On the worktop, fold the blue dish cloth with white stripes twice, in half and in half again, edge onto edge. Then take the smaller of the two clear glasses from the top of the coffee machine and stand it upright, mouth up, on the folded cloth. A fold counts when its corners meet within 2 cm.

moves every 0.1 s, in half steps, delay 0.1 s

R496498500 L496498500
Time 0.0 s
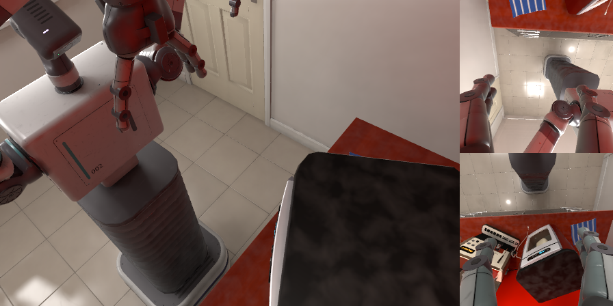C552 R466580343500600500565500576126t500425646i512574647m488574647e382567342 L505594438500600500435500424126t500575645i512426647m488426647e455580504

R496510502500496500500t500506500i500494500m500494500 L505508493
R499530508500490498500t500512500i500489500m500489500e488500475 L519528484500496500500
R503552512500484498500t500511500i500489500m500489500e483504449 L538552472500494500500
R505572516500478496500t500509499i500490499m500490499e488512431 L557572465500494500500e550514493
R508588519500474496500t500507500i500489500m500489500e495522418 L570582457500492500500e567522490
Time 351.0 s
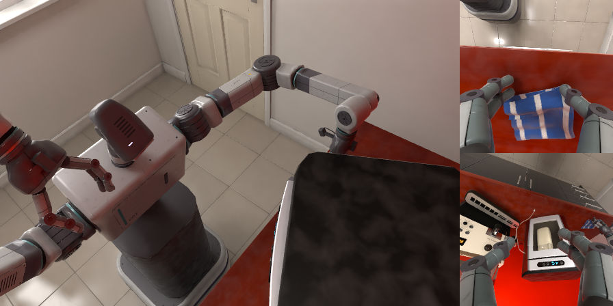C552 R424626324547587482536500593069t500456646i512543646m488543647e350640282 L567733415495600494565508576073t500546645i512456647m488456646e515693493

L492478505500502500500
L485460513500504500500
L461460534504512496500
L441476556507518491500
L439490558507518491500
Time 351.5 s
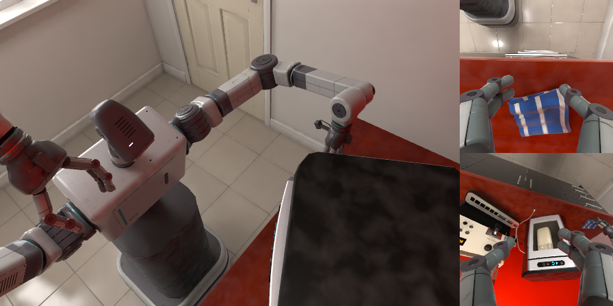C552 R424626323547587482536500593069t500456646i512543646m488543647e350640282 L562728420497600496570505572073t500546645i512456647m488456646e513693496

L452492545506514495500
L472494525
L491496507502502500500
hold
hold
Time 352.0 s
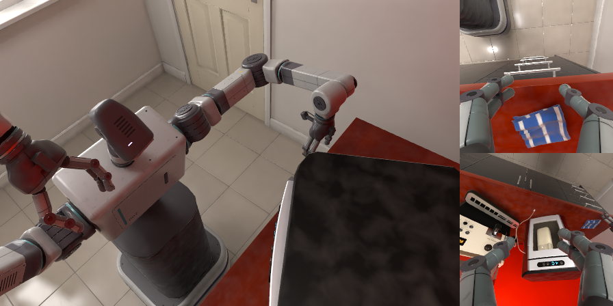C552 R424626324547587482536500593069t500456646i512543646m488543647e350640282 L555727428500600500575500566073t500546645i512456647m488456646e506697504

L496496500t500510500i500490500m500490500
Lt500505502i500488500m500488500
Lt500505502i500489500m500489500
Lt500504502i500491500m500491500
Lt500506501i500492500m500493500
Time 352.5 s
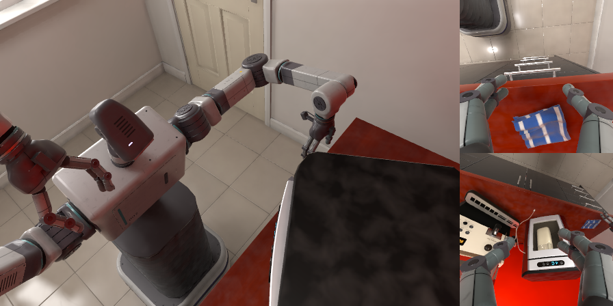C552 R424626324547586482536500593069t500456646i512543646m488543647e350640282 L554727428500600500575500566091t500553647i512444647m488444647e506697504

Lt500507500i500493500m500493500
Lt500508500i500493500m500494500
Lt500507500i500495500m500494500
Lt500507499
Lt500507499
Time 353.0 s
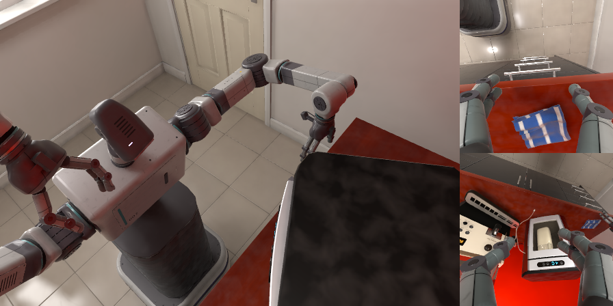C552 R424626324547587482536500593069t500456646i512543646m488543647e350640282 L554727428500600500575500566113t500564647i512433647m488434647e506697504

Lt500507498
hold
Lt500505499
hold
Lt500504499
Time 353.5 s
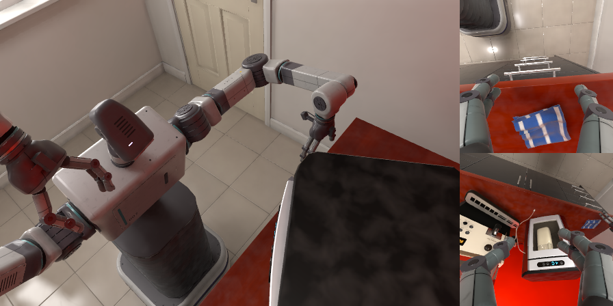C552 R424626324547587482536500593069t500456646i512543646m488543647e350640282 L554727428500600500575500566123t500573645i512433647m488433647e506697504

Lt500503499
hold
hold
Lt500501500
hold
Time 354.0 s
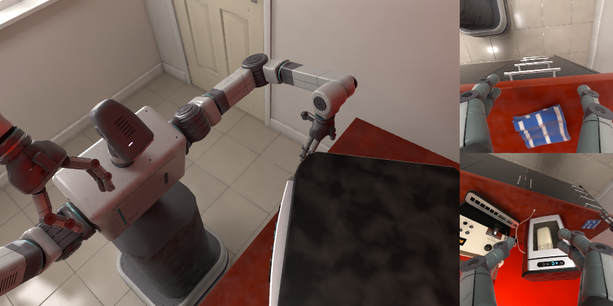C552 R424626324547587482536500593069t500456646i512543646m488543647e350640282 L554727428500600500575500566126t500577644i512433647m488433647e506697504

hold
hold
L511498487502488502500
L526498472502476502500
L540502456504464504500
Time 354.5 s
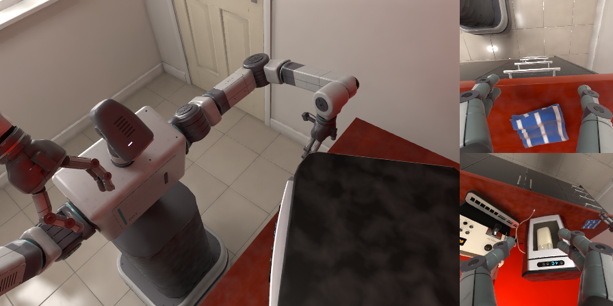C552 R424625324547586482536500593069t500456646i512543646m488543647e350640282 L556727427499600500571500570126t500577644i512433647m488433647e507697503

L548504449505458506500e549468443
L548502449502458504500e545466444
L540498456502462502500e538468450
L526502472502472502500
L514506483502482502500
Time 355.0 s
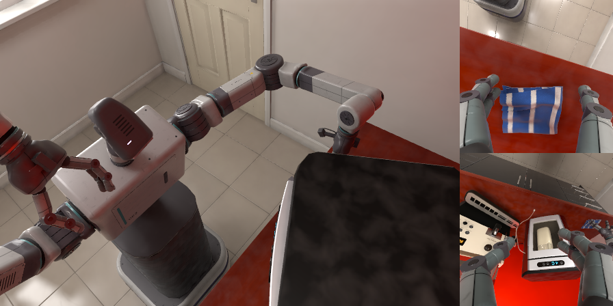C552 R424626324547586482536500593069t500456646i512543646m488543647e349640282 L568728415494600503542500591126t500577644i512433647m488433647e517689490

L503516494500492500500
L496520498
L494512503
L496502500
hold
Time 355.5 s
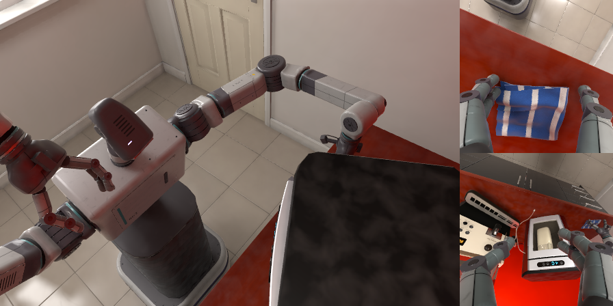C552 R424626324547587482536500593069t500456646i512543646m488543647e349640282 L569733413493600502537500593126t500577644i512433647m488433647e519689488

hold
L497498494500504500500
L497500492500506500500
L499504492
L500504496
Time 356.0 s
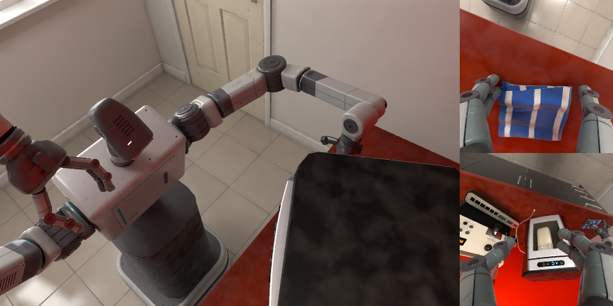C552 R424626324547587482536500593069t500456646i512543646m488543647e349640282 L569733412493600503540500592126t500577644i512433647m488433647e519689487

L498502498
hold
hold
Lt500496501
hold
